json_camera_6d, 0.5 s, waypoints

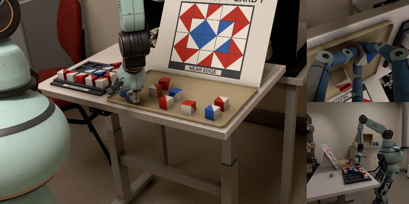R -71 -22 1312, -8 54 84, -31 -81 49, 23, tips 0 -9 145, 22 12 146, -22 12 146. Base. Camera 1312, -9 -89 -45
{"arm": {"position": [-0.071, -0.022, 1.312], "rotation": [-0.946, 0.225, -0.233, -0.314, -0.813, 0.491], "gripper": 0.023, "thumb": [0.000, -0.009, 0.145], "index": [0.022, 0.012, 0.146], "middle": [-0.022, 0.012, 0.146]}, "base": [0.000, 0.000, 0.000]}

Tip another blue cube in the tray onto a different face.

{"arm": {"position": [-0.071, -0.022, 1.312], "rotation": [-0.946, 0.225, -0.233, -0.314, -0.812, 0.492], "gripper": 0.030, "thumb": [0.000, -0.011, 0.145], "index": [0.025, 0.014, 0.146], "middle": [-0.026, 0.013, 0.146]}, "base": [-0.001, 0.000, 0.000]}
